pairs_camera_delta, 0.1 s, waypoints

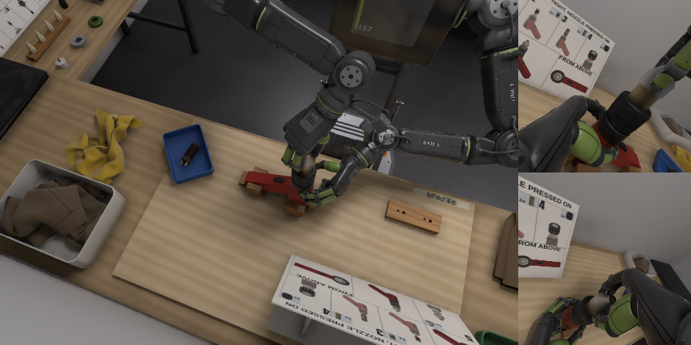R 103 -30 787, 5 44 90, -83 51 -20, 32, tips 15 22 124, 24 68 125, 6 68 125, -10 43 56, -22 41 51. L 116 25 905, -92 10 37, 7 -91 42, 53, tips 15 -14 124, 23 -81 126, 6 -82 125, -10 -43 56, -22 -42 51. Camera 962, -4 -42 -91

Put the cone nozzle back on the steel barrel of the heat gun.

R: position x=+0 y=-2 z=+0 rotation rx=+0.4 ry=+0.0 rz=+0.0 grip=-14 thumb thumb_x=+2 thumb_y=+34 thumb_z=-12 index index_x=-2 index_y=-17 index_z=-5 middle middle_x=+0 middle_y=-16 middle_z=-6 ring ring_x=+0 ring_y=-1 ring_z=+0 little little_x=+1 little_y=-1 little_z=+0 | L: position x=+0 y=+0 z=+0 rotation rx=-0.4 ry=+0.2 rz=+0.7 grip=-14 thumb thumb_x=-1 thumb_y=-20 thumb_z=-4 index index_x=+0 index_y=+11 index_z=-2 middle middle_x=+0 middle_y=+11 middle_z=-2 ring ring_x=+0 ring_y=+0 ring_z=+0 little little_x=+1 little_y=+0 little_z=+1
